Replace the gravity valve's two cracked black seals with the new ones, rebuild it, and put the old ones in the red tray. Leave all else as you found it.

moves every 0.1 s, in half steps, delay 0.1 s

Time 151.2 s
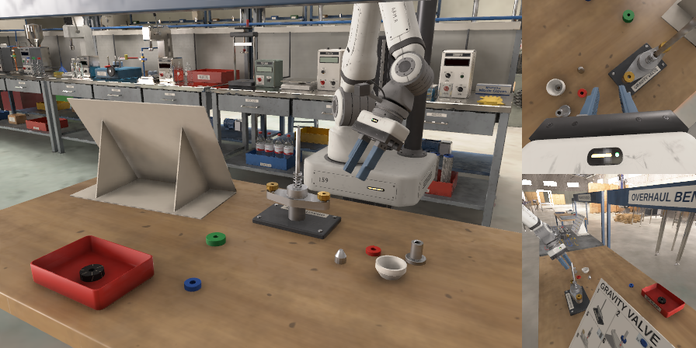C519 R547576462449585485462493592036e571459537

R457482547489524520500
R454488546490522517500
R454498542490518514500
R455508533494512509500
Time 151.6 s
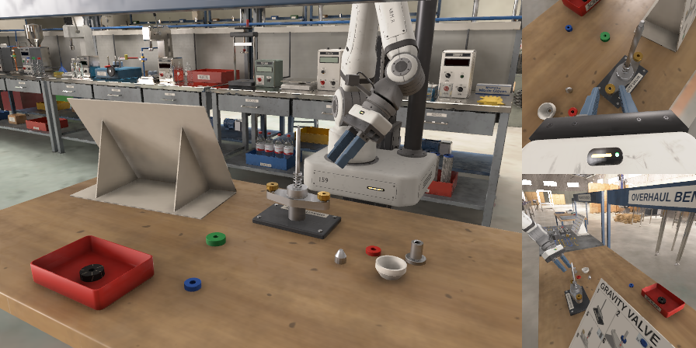C519 R538572471437577488479498598036e570458543

R461516525
R468520517
R471520515501500502500
R479516512
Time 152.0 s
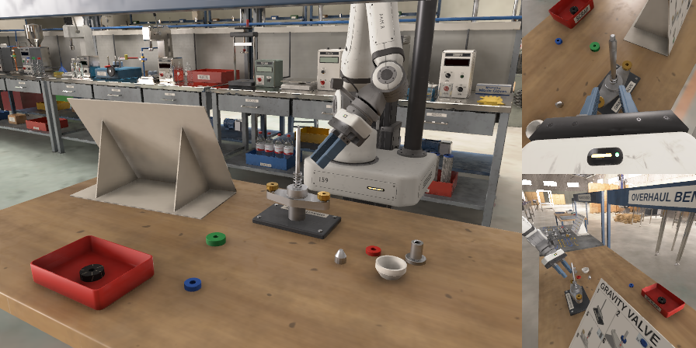C519 R529575477433574490484500599036e568458542

R485510510
hold
R497502502
hold
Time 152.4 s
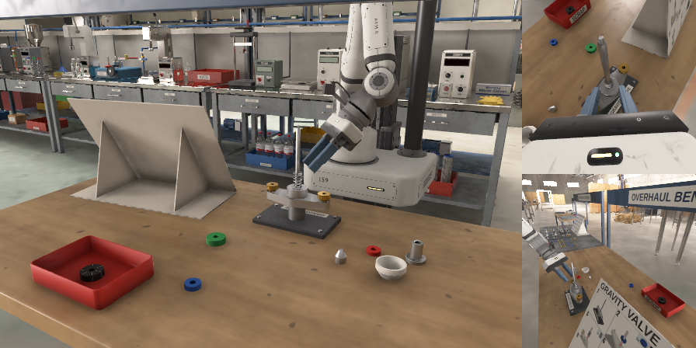C519 R526578479433574490484499599036e568458541

hold
R497502499500500500496
R493508497
R488514496
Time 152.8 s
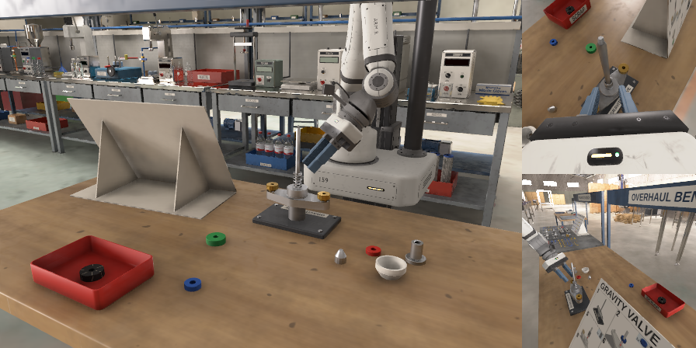C519 R526578479433574490484499599036e567458541

R483516497
R482518498
R482522498
R482520495
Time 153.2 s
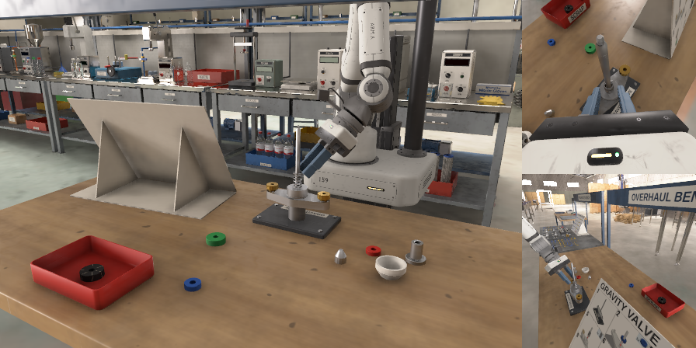C519 R522581478433574490484499599032e566459537

R483518497
R486514497
R490510500
hold
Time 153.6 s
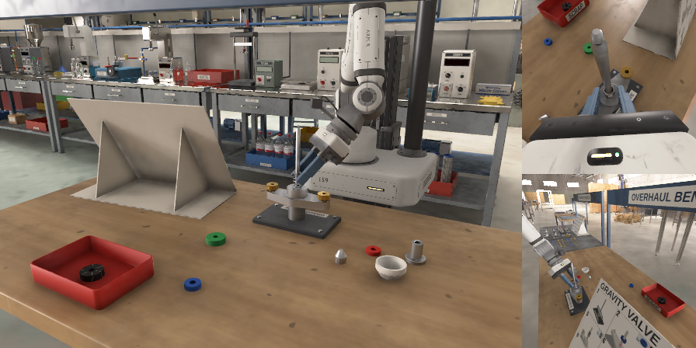C519 R519585477433574490484499599032e564461532

R498500501
hold
hold
R500500500500500500497
hold
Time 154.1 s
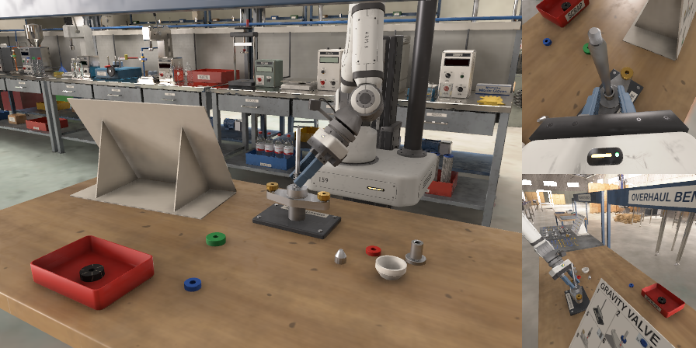C519 R518586477433574490484499599032e564461531

hold
hold
R500500500500500500497
hold
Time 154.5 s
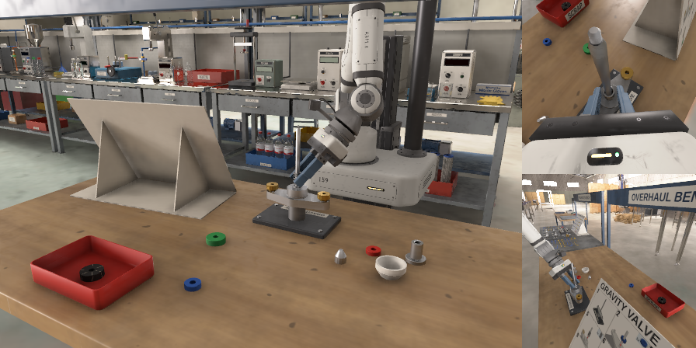C519 R518586477433574490484499599026e564461531

R500500500500500500497
hold
R500500500500500500497
hold
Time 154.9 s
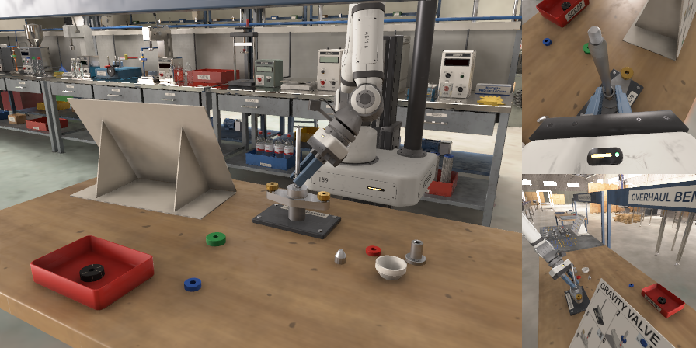C519 R518586477433574490484499599023e564461531

R500500500500500500497
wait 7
R500498500
R500496500
R500492500
R501490502
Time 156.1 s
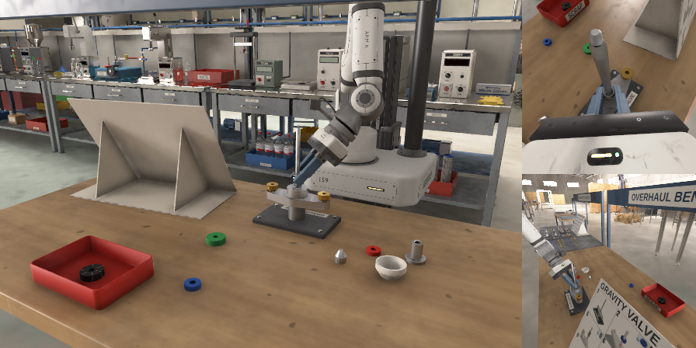C519 R518585477433574490484499599020e564461532

R501488502
R500488500
R500488500
R500488500
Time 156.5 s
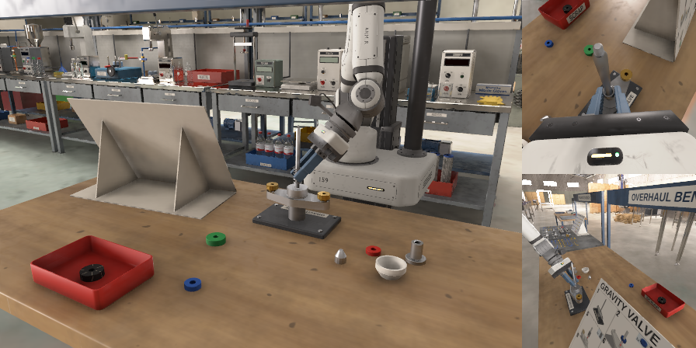C519 R518583477433574490484499599020e564460534

R500488500
R500488500
R500488500
R500486500
